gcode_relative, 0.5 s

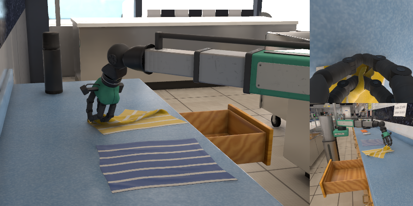R 604 -645 787, 23 -46 -86, 30 -81 51, 0, tips 19 -2 147, 18 7 148, -18 2 147, -18 -10 149. Camera 765 644 1184, -26 -93 -26, -96 26 1

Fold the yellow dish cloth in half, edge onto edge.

G91 G1 X-3.4 Y22.8 Z-17.5 A9.2 B3.4 C4.8 S0.0
